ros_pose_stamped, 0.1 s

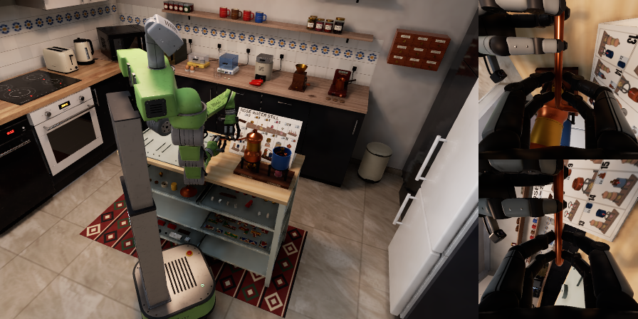R 444 327 132, 79 61 7, 24 -21 -95, 6, tips 18 -10 146, 18 12 146, -18 11 147, -18 -11 146. L 494 269 160, 0 -35 -94, 83 52 -19, 12, tips 19 14 145, 18 -14 146, -18 -14 145, -18 14 146. Base. Camera -207 -1132 1109, 39 72 -58, 90 -44 6
right_pose: {position: {x: 0.4441, y: 0.3270, z: 0.1319}, orientation: {x: -0.654, y: 0.200, z: -0.420, w: 0.597}}
right_gripper: {position: 0.0061}
right_thumb: {thumb_x: 0.0183, thumb_y: -0.0102, thumb_z: 0.1463}
right_index: {index_x: 0.0184, index_y: 0.0119, index_z: 0.1457}
right_middle: {middle_x: -0.0184, middle_y: 0.0109, middle_z: 0.1469}
right_ring: {ring_x: -0.0184, ring_y: -0.0111, ring_z: 0.1459}
left_pose: {position: {x: 0.4938, y: 0.2693, z: 0.1601}, orientation: {x: 0.465, y: 0.867, z: -0.157, w: 0.085}}
left_gripper: {position: 0.0119}
left_thumb: {thumb_x: 0.0188, thumb_y: 0.0138, thumb_z: 0.1453}
left_index: {index_x: 0.0184, index_y: -0.0142, index_z: 0.1455}
left_middle: {middle_x: -0.0184, middle_y: -0.0137, middle_z: 0.1454}
left_ring: {ring_x: -0.0184, ring_y: 0.0141, ring_z: 0.1458}
base: {forward: 0.0000, left: 0.0000, turn_left: 0.000}

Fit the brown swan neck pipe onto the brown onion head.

right_pose: {position: {x: 0.4441, y: 0.3271, z: 0.1322}, orientation: {x: -0.653, y: 0.200, z: -0.420, w: 0.597}}
right_gripper: {position: 0.0000}
right_thumb: {thumb_x: 0.0183, thumb_y: 0.0067, thumb_z: 0.1379}
right_index: {index_x: 0.0184, index_y: -0.0102, index_z: 0.1350}
right_middle: {middle_x: -0.0184, middle_y: -0.0151, middle_z: 0.1335}
right_ring: {ring_x: -0.0184, ring_y: 0.0120, ring_z: 0.1336}
left_pose: {position: {x: 0.4936, y: 0.2692, z: 0.1603}, orientation: {x: 0.465, y: 0.867, z: -0.157, w: 0.085}}
left_gripper: {position: 0.0247}
left_thumb: {thumb_x: 0.0188, thumb_y: 0.0203, thumb_z: 0.1460}
left_index: {index_x: 0.0184, index_y: -0.0207, index_z: 0.1461}
left_middle: {middle_x: -0.0184, middle_y: -0.0202, middle_z: 0.1460}
left_ring: {ring_x: -0.0184, ring_y: 0.0208, ring_z: 0.1463}
base: {forward: 0.0000, left: 0.0001, turn_left: 0.000}
